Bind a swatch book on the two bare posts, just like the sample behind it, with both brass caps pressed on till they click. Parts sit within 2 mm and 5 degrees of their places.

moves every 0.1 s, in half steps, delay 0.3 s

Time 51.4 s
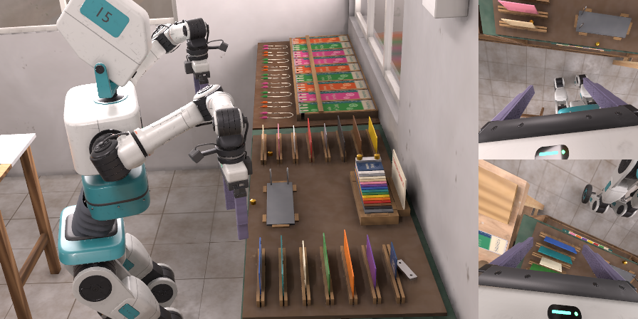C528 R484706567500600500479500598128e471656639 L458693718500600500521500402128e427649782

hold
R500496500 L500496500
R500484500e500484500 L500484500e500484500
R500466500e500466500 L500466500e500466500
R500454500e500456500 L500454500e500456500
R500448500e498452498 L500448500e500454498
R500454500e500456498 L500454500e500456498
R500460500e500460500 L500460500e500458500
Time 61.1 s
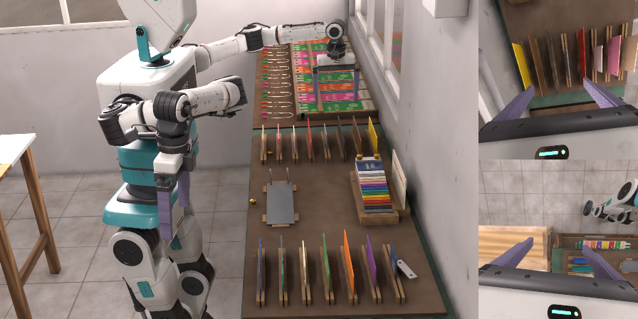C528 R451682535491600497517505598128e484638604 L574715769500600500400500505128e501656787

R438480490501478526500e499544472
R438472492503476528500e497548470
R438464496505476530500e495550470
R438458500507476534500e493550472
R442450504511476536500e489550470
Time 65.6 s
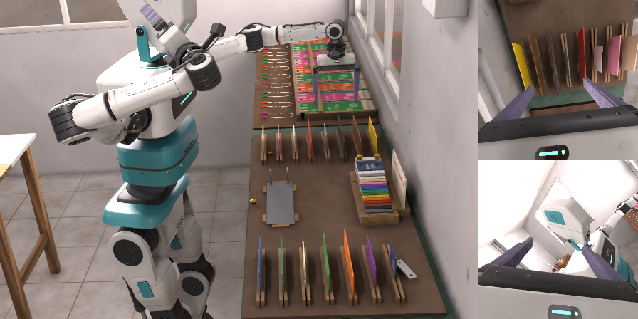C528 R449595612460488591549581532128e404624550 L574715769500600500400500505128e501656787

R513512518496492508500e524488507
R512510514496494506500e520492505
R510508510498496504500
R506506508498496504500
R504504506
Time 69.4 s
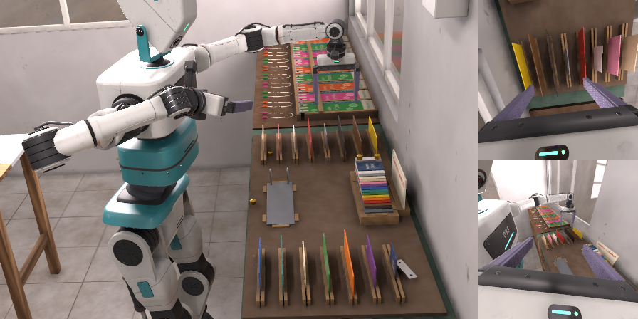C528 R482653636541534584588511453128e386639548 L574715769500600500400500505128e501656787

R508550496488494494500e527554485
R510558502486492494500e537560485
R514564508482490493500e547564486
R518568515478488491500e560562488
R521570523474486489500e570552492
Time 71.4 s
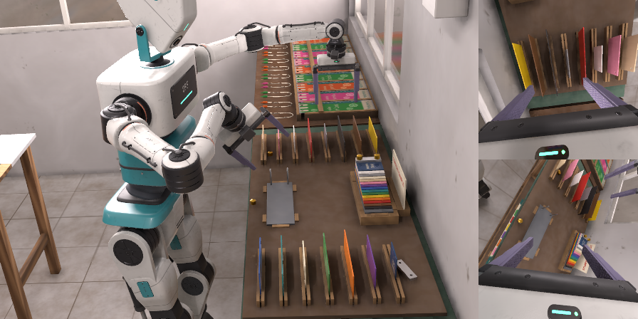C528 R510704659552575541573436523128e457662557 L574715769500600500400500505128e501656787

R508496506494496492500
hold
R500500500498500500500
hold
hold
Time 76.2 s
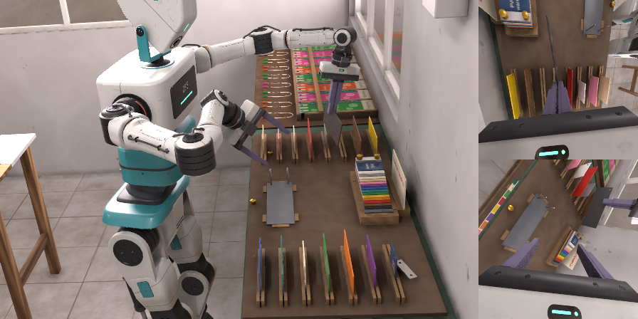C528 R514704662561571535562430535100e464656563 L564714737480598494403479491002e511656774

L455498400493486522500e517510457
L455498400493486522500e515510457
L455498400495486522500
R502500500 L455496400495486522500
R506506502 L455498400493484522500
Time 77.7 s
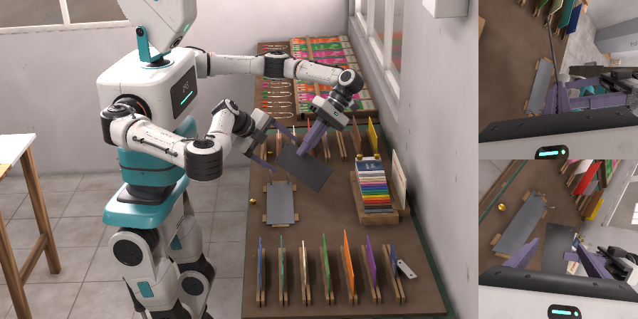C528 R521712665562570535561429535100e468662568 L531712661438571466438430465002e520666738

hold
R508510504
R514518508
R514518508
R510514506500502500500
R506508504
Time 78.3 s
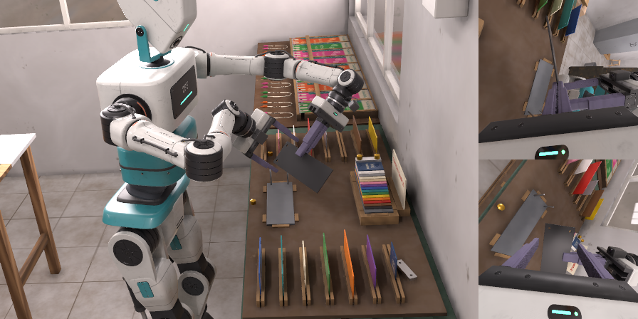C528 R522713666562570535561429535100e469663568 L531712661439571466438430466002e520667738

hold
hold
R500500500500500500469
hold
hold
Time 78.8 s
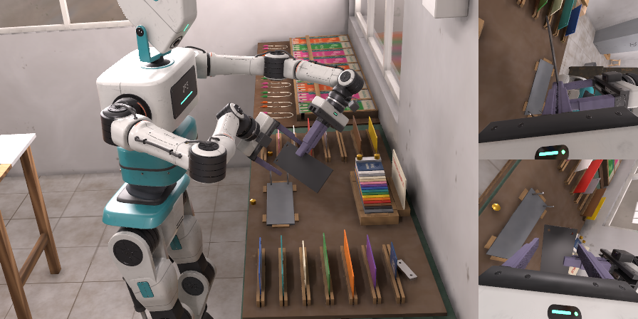C528 R524716667562570535562429534100e470665570 L531712661439571466438430466002e520667738

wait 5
L500500500500500500520
hold
hold
hold
hold
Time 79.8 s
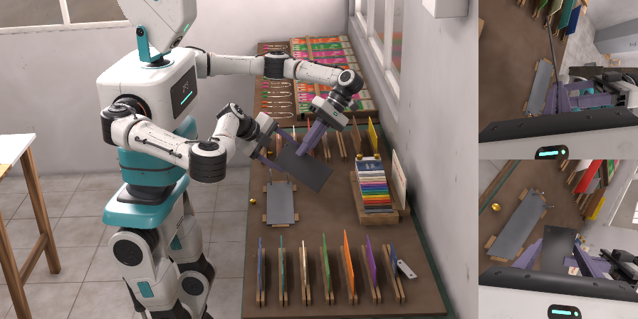C528 R524716667562570535562429534079e470665570 L531712661439571466438430466002e520667738

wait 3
L514484508
R500500500498500502500 L527470517
R498506504498504506500 L537468529502502498500
R496514508498510512500 L541478543504506494500
R494522512495514520500 L544496566506510488500
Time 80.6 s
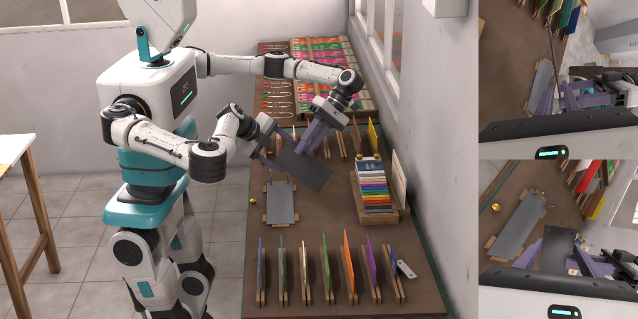C528 R524716667562570535562429534079e470665570 L532711662439571466438430466022e520666737

R491528516493518528500 L545514584511514484500
R489530518493520530500 L549520594513516482500
R489528518493520528500 L551522596513518480500e501480518
R489528516493520528500 L551522596511518478500e499480524
R489530516493520530500 L551522598513518478500e499486524
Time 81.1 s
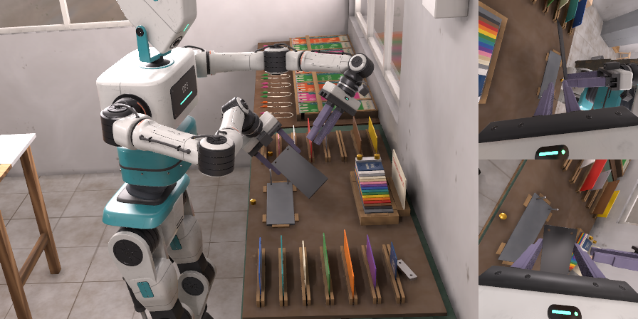C528 R523721670553581526576441529079e476664578 L544707677442577473430436467022e520661737

R489530518493520530500 L553522598513516480500e497490522
R487526518493520530500 L553520596513516480500e499490520
R487526518493520528500 L553520596513518480500e495490522
R487528518495518528500 L553520596513518478500
R489526518495518526500 L553518596513518478500
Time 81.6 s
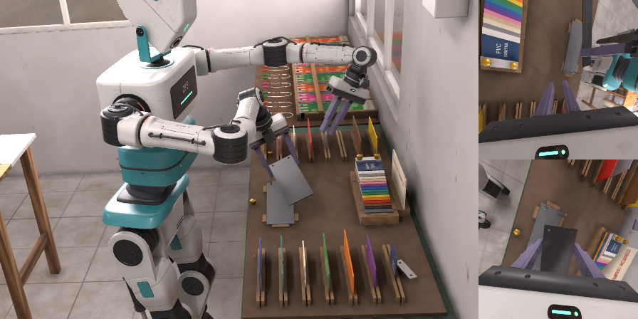C528 R520730675531594511593468515079e484665594 L558713704455589491415454474022e520657743

R491520516495516524500 L553518596513518480500
R492514512495512518500 L555518596513516480500
R494510508498508512500 L555520594511516480500
R498506504498504506500 L555518596511518478500
L555518596513518478500
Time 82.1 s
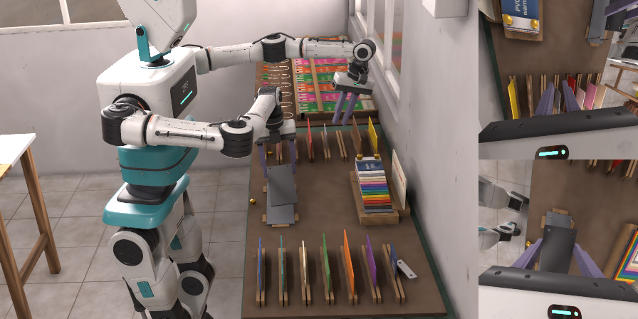C528 R516737679506600502600494499079e487668608 L572719731472596508405474485022e519655750

L551520590513516480500e491498528
L547520582511514482500
L536522559506512486500
L523526537504508490500
L511522516
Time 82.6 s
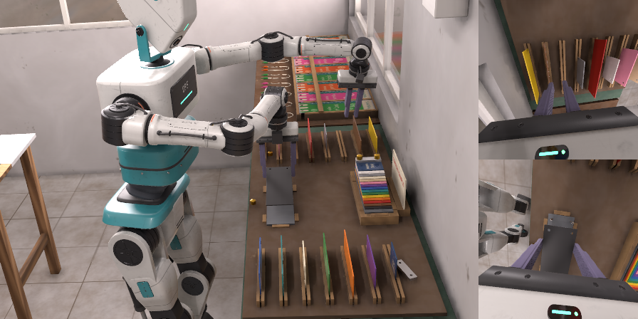C528 R516738681500600500600500495079e487669611 L586724758493597522400493499022e517656757

L504514504
L500506498
hold
hold
hold
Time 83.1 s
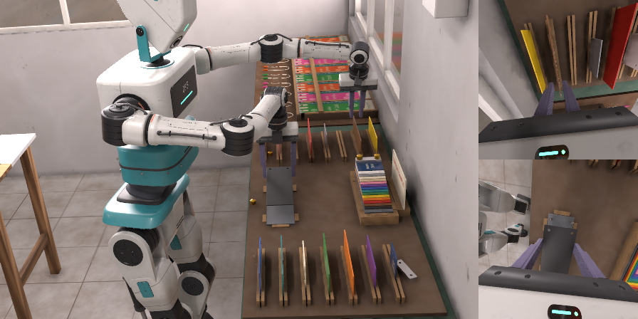C528 R516738680500600500600500495079e487669611 L592730767501597526400500505022e517659760

R500500508 L500510492
R499502518 L499522484
R501504526 L498538486
R503504526 L500548490
R501504520 L500542494
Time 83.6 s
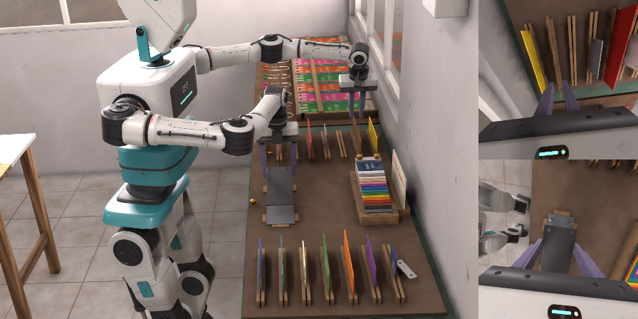C528 R516738681500600500600500495079e487669612 L592731767501597526400500505022e517659760

R500506510 L500526498
R500510502 L498512500
R500512500
R500510500
R500506500
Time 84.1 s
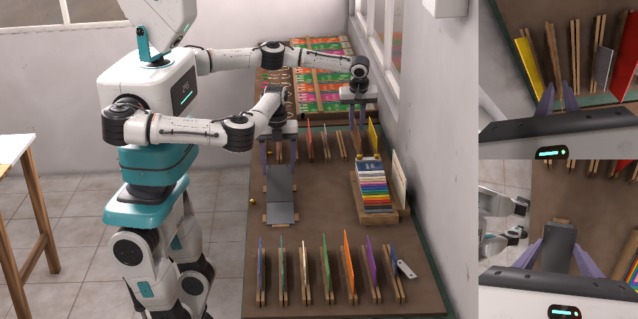C528 R516740687500600500600500495079e487670617 L592741764501597526400500505022e517664758

hold
hold
R500516500
R500534500
R500548500
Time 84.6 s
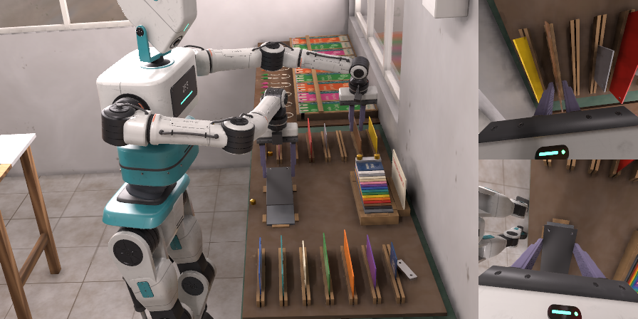C528 R516742687500600500600500495079e487671617 L591741764501597526400500505022e517664758

R500552500
R500542500
R500526500
R500512500
hold
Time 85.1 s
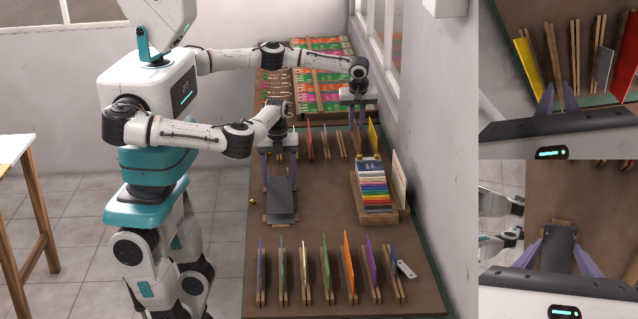C528 R516752687500600500600500495079e486676618 L591741764501597526400500505022e517664758

hold
R500500500500500500521 L500500500502500500478
hold
hold
hold
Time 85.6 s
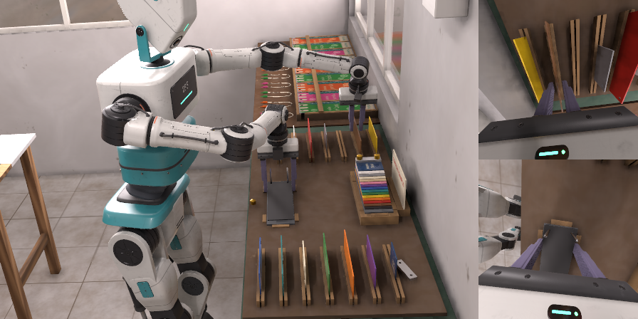C528 R516755687500600500600500495079e486677618 L591741764501597526400500505022e517664758

hold
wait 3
R500482500 L500484500
R500460500 L500466500
R500434498 L500436500
R500416496500498498500 L500414498
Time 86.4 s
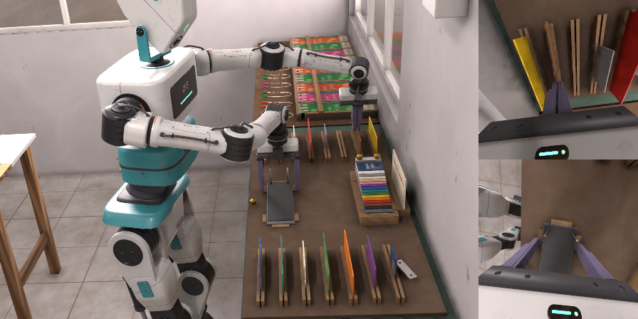C528 R516755687500600500600500495100e486677618 L591741764502596527400500505002e517664758

R498422492502492492500 L496406496498498502500
R498440486504486488500 L492414490
R499456478507480482500 L479438469498492508500e500464486
R499468476509474478500 L462464447496486514500e505478476
R499474474511472478500 L448484426493482516500e507490478
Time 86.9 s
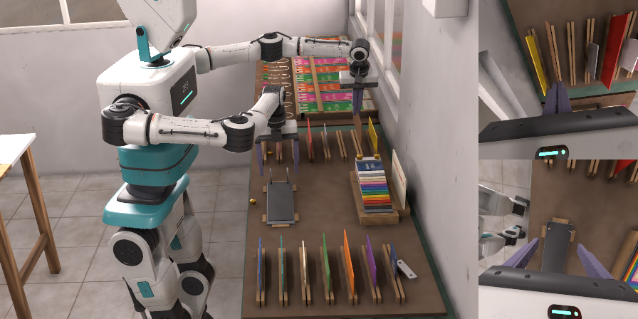C528 R516738686503600501600497498100e487668615 L591723764501597526400500505002e517656760

R499474474511474478500 L439496414493478520500
R499470476509474478500 L435498410491476522500
R497472476509474478500 L435500408491476522500
R499474476509474478500 L435500408491476522500
R499472476509474478500 L435500406489476522500
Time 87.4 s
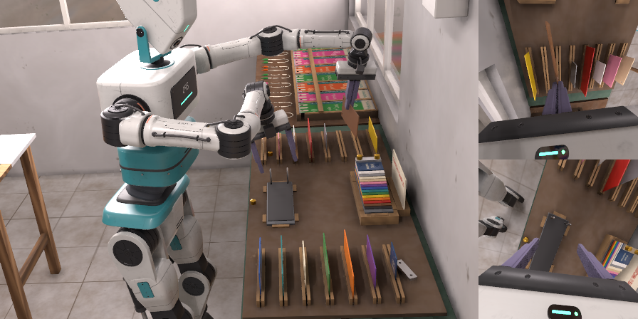C528 R516728679522597513595476520100e485664597 L580713748486597520401488491002e518651755

R497472476509474478500 L435500408489476522500e505512484
R495472476509474478500 L435500406491476522500e505508480
R495472476511474478500 L437500406491476522500
R497470476511472476500 L437500406489476522500
R497470476509472476500 L437498406489476522500
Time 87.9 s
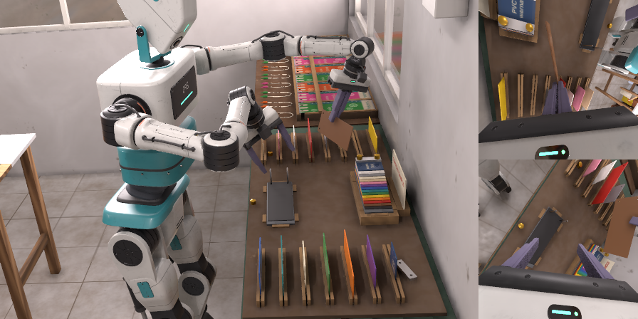C528 R515720672537588529579454539100e477663579 L563713722464593506410467471002e519654750

R495472478509474478500 L439498406489474522500
R497478484509480482500 L439498406489474522500e502518494
R500488492506486486500 L439496406491476522500
R506502502502490492500 L441496406491476520500
R510514510 L443498408489476520500
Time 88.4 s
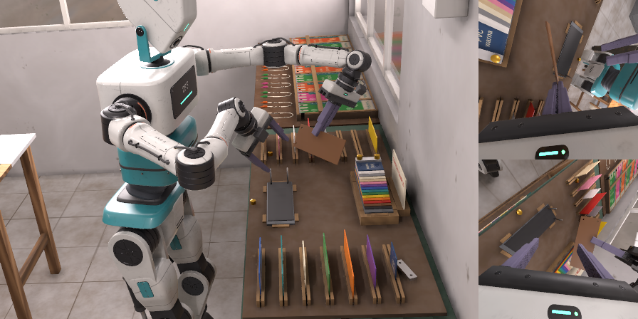C528 R514711666545575548555434552100e462665561 L546713695447584488427448455002e520659746

R510514510 L453498422489480518500
L464498439492484514500
R502502500 L479498463496490508500
L490500486
L498500496
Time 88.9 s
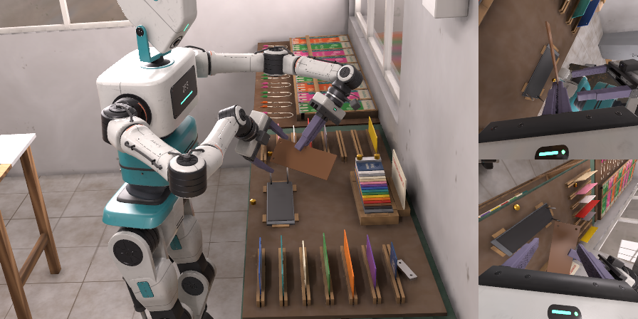C528 R515712666546571554546429554100e459667559 L530712671437571470449432447002e520666745

hold
hold
R506510508
R512520514
R512520514502500500500
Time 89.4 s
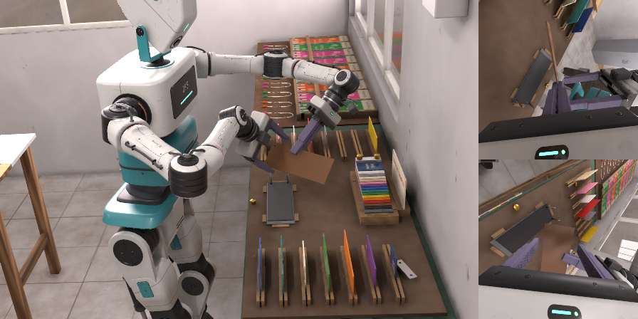C528 R516712666546571553546429554100e459667560 L527712666436569465454430446002e520668744

R508514510
R504508504 L500498500
hold
hold
R500500500500500500469
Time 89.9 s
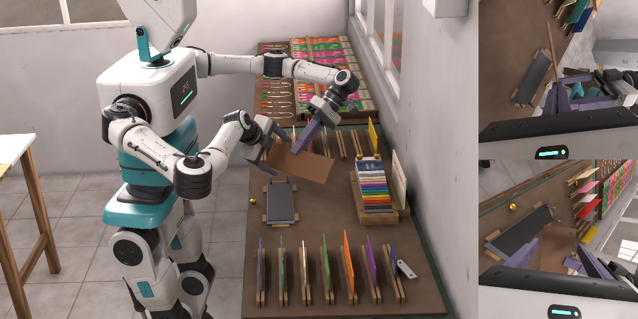C528 R518716669546570554546429553100e461670562 L527712666436569466454430446002e520668744

hold
hold
hold
hold
hold
hold
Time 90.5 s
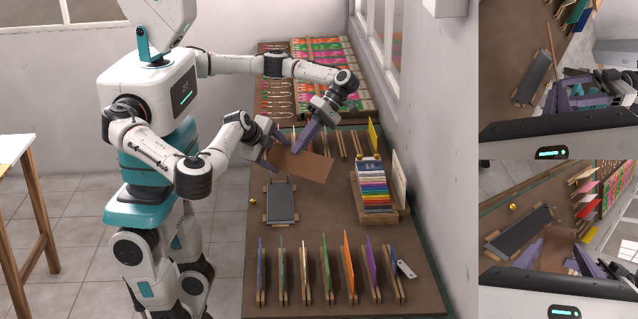C528 R518716669546570554546429553079e462670562 L527712666436569465454430446002e520668744

hold
L500500500500500500520
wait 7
L510484512
R500500502498502500500 L521470525e502478506
R500504504498506504500 L525470541500502496500e501474516
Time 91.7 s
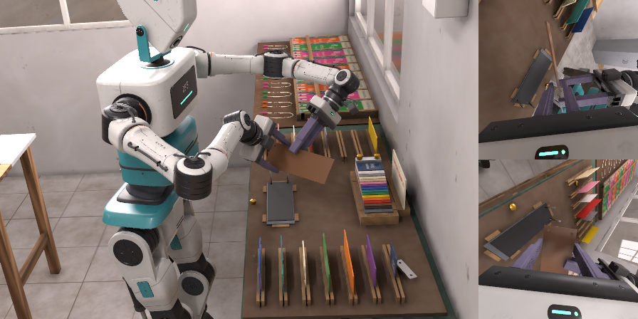C528 R518717669546570554546429553079e462670562 L527712666436569465454430446022e520668744

R500510504496512510500 L524480557500506492500e499480526
R502518508493518516500 L521498577500514486500e495486540
R502522510491524522500 L517514591503520480500e490488552
R500524510489526524500 L517524601503522476500e486492562
R500522510489526522500 L518524605503524474500e480492567
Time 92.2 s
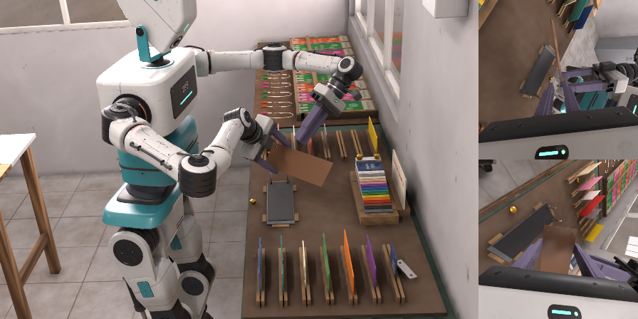C528 R518718670546574549554433551079e464670564 L533706676438572468449432448022e519663748

R498524512489526522500 L518524607503524474500e480492563
R498524512489526524500 L518524607503524474500e474492567
R498524512491526524500 L520524607503524474500
R498524512491526522500 L520522605503524474500
R498522512489526522500 L521522603503524474500
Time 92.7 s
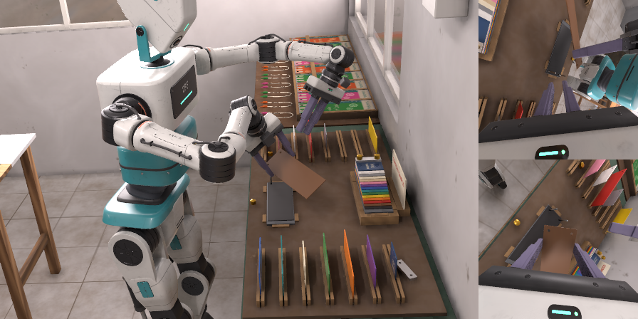C528 R518725673537588530578453540079e475669578 L537712705452586482424448460022e515661765

R496522512489526522500 L520524605505524474500
R496522512489526522500 L520522605505524474500
R496522512491526522500 L521522603503524474500
R496522512491526522500 L521522603503524474500e442494560
R496520512491526522500 L521520603503524474500
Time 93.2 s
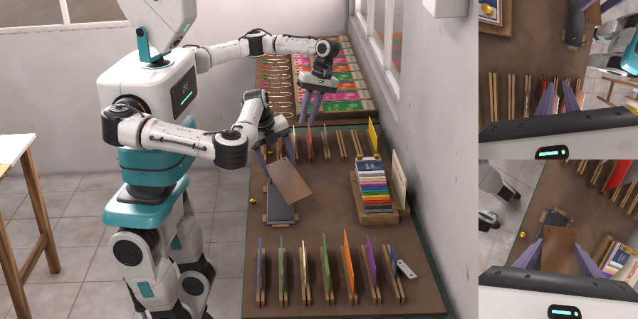C528 R517732677522597514595475521079e483669593 L543719735472596493406471479022e504660784

R496516510491522520500 L519522595503522476500
R496514510494516514500 L517524581503518480500
R498510506496510508500 L512526552502512486500
R500504502498506506500 L505526526500506492500
L502520510
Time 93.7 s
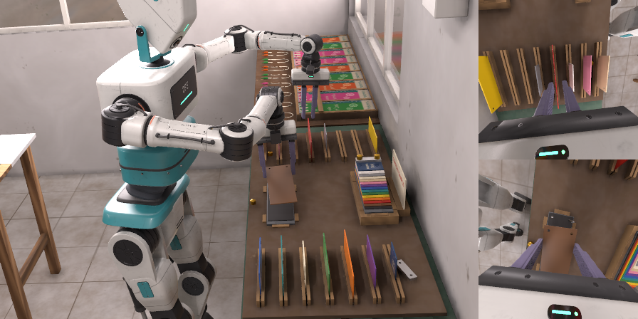C528 R516737680504600502600496499079e486671607 L548725762495600499400495501022e487660799

R500500500 L500510502
hold
R500500500
hold
hold
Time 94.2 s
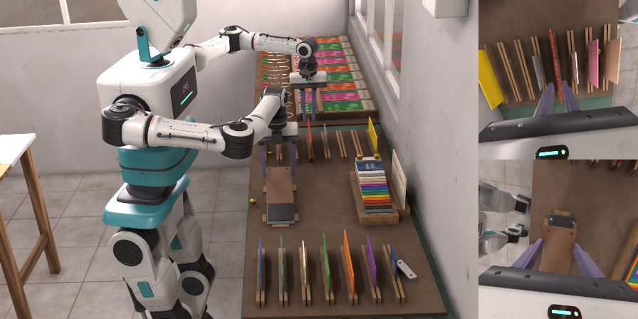C528 R515738680500600501600500495079e487671611 L549730768500600500400500505022e482661803

hold
R502500508498502500500 L500510492
R501502518 L501522484
R503502526 L498538486
R503502526500502500500 L498548492
R501504520 L500542496
R502506512 L500526498
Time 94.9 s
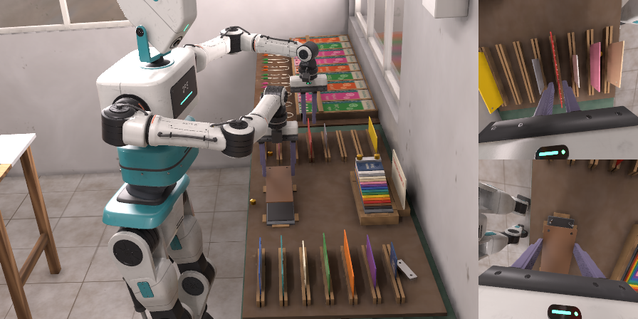C528 R516739683500600500600500494079e487671613 L549734766500600500400500505022e483661802

R502510504 L500510498
R500512500 L500502500
R500510500
R500508500
hold
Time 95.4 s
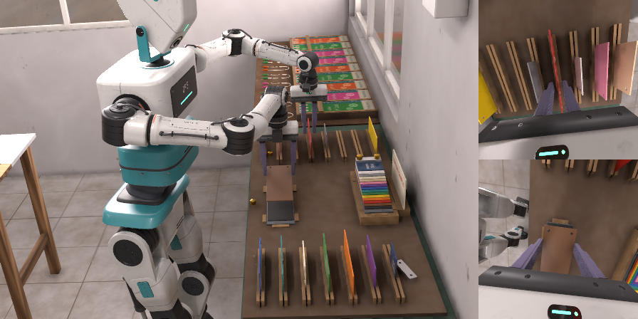C528 R516741687500600500600500494079e487672618 L549741765500600500400500505022e484663801

hold
hold
R500516500
R500534500
R500546500
R500548500
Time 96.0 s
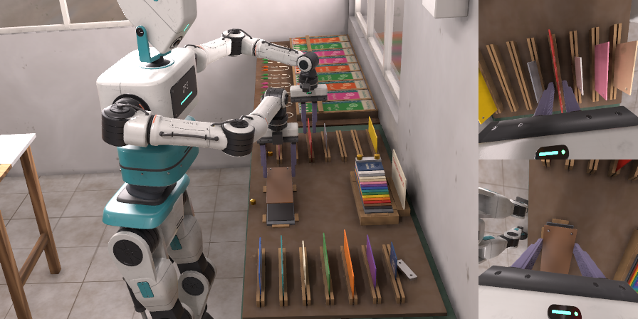C528 R516742687500600500600500494079e487673618 L549741765500600500400500505022e484663801

R500538500
R500522500
R500510500
hold
hold
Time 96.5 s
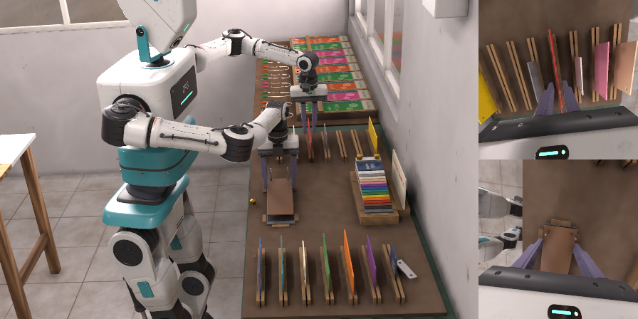C528 R516753687500600500600500494079e486678619 L549741765500600500400500505022e484663801

R500500500500500500521 L500500500500500500478
hold
hold
hold
hold
hold
